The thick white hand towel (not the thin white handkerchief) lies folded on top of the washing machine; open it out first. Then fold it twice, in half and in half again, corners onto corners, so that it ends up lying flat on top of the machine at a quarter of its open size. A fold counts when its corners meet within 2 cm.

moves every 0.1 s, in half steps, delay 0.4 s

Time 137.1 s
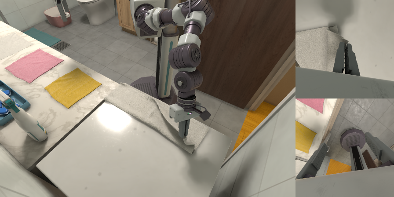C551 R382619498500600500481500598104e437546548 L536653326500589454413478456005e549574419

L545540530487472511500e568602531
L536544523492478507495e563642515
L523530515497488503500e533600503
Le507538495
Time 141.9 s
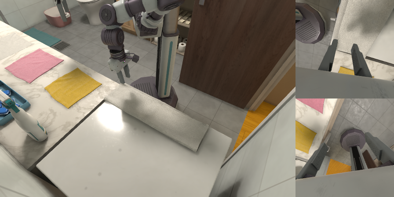C551 R382619498500600500481500598104e437546548 L471655405514599493452500412037e518557416

hold
hold
hold
hold
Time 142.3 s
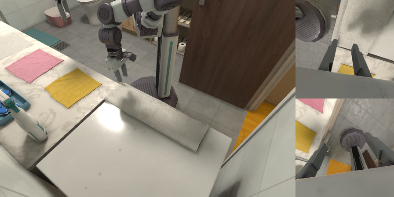C551 R383619498500600500481500598104e437546548 L470655406513599493452500412037e516557415

hold
L501502504500500500497
L498526511500504500500
L496554518500508500495
L498566518500506500500
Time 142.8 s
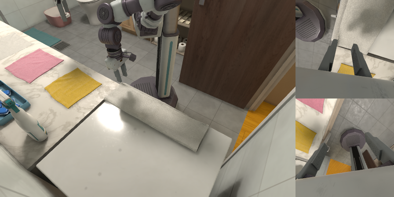C551 R382619498500600500481500598104e437546548 L469655406512599493452500412037e516557415

L499562515500504500500
L502548510
L502534506498502501493
L501518502
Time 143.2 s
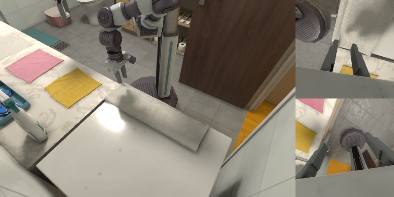C551 R382619498500600500481500598104e437546548 L469661408512599493449500414032e513560412

L499508498501500502490
L498504494
L496502495500500500490
L496502495
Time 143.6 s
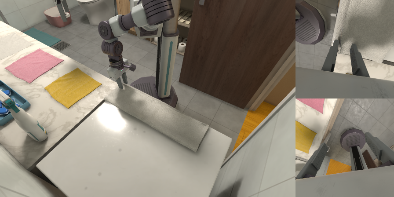C551 R382619498500600500481500598104e437546548 L468672409513599492447500415027e509567406

L498500494500500500494
L498500494500500500495
L499502496
L499502498
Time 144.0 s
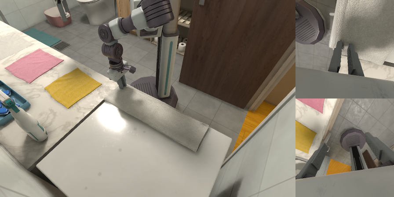C551 R383619498500600500481500598104e437546548 L468674408512599493447500415013e509568405

L500500500
hold
L501500502498500501490
hold
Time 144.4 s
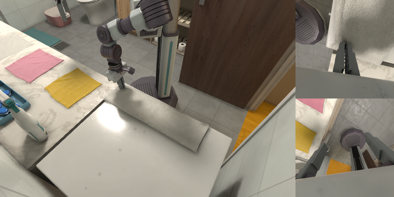C551 R382619498500600500481500598104e437546548 L467674407512599493447501415005e508569405

hold
hold
L500474489495498504500
L496448476488496509500
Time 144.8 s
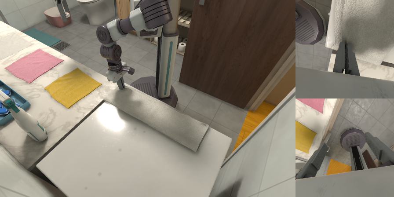C551 R382619498500600500481500598104e437546548 L467674406512599492447500415004e508569405

L493434469484494510500
L495432468483492511500
L494428466479492512500
L495430468477492513500
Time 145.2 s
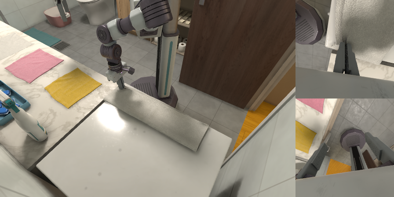C551 R382619498500600500481500598104e437546548 L466673405511599491448498415003e509568406

L501454485478490510500
L508484505482490509500
L513514525489492506500
L515532535496494501500
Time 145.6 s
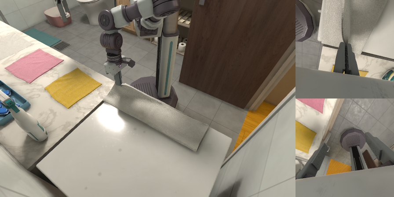C551 R382619498500600500481500598104e437546548 L465658398504598478453483413003e516560413

L511526526
hold
L501498504
hold
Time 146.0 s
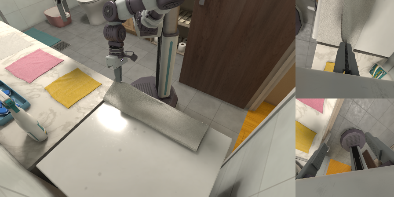C551 R382619498500600500481500598104e437546548 L466654398500594466460469414003e518557416

hold
hold
hold
L505516515511502502500
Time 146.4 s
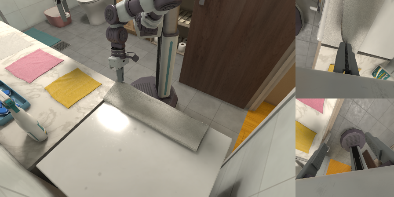C551 R382619498500600500481500598104e437546548 L467657401501594466461469413003e516557415

L508532527525506504500
L509538531527508503500
L508536529522506501500
L506532528515504499500
L504530524510502498500
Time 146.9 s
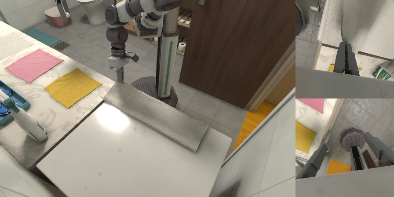C551 R382619498500600500481500598104e437546548 L467659402500595469461472412003e518559414

L506528521506500500500
L505526519504500499500
L505516513504500499500
hold
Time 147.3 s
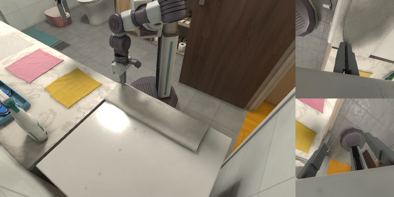C551 R383619498500600500481500598104e437546548 L469667407498599485457486411003e522567409

hold
hold
L501496504498500501510
L501490504500500500519
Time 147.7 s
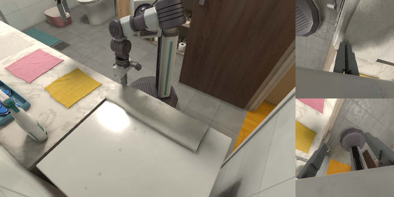C551 R382619498500600500481500598104e437546548 L469672411499599489457490411003e521571406

L505476509505502496500
L510460509511504494517e511472524
L520440491511510490500
L529428464506518487504
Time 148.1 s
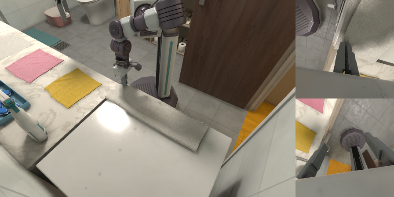C551 R382619498500600500481500598104e437546548 L469672411499599489457489410003e521571406

L541430436499528485500
L551440418493536486503
L571456408488542490500
L591474410485548493500
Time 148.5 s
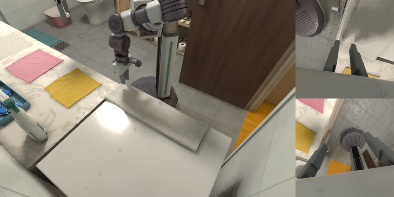C551 R382619498500600500481500598104e437547548 L471664411503600495453497412027e524565412

L604488411481552494500
L611496413479554495504
L612500415480554497500
L612500415480554499500e598554537
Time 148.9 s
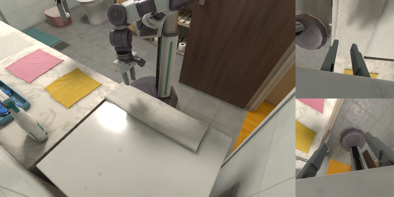C551 R382619498500600500481500598104e437547548 L482652395510599490432499426032e529558419

L610502416481554500500e596564537
L610502416482554502504e586568537
L612500415482552504500e575584526
L611502417483552506500e556580514
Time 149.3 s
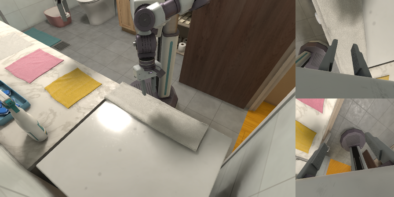C551 R383619498500600500481500598104e437547548 L505650376505596474409494459036e548563428

L607504419484552508500
L603502420484550508504
L596502425486546509500
L583502436488538509500
